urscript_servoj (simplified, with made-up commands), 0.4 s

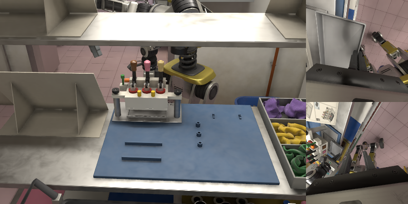R joints 116 76 -109 116 -58 77 44, 364 -242 1055, -2 47 -88, -13 -88 -46, 36. L joints 125 3 -133 123 -73 40 47, 289 29 920, -1 0 -100, -78 -62 1, 2. Torso joints 430. Base. Camera 1169 859 1637, -62 -57 -54, -67 74 -2
right: servoj([2.0323, 1.3267, -1.8961, 2.0258, -1.0195, 1.3457, 0.7738])
right: rq_move(172)
left: servoj([2.1876, 0.0441, -2.3136, 2.1551, -1.2655, 0.7003, 0.8197])
left: rq_move(250)
set_torso([0.430])
set_base([0.000, 0.000, 0.0000])

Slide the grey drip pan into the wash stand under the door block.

left: servoj([2.1820, 0.0783, -2.3322, 2.1447, -1.2660, 0.7100, 0.7746])
left: rq_move(255)
set_base([0.000, 0.000, 0.0002])
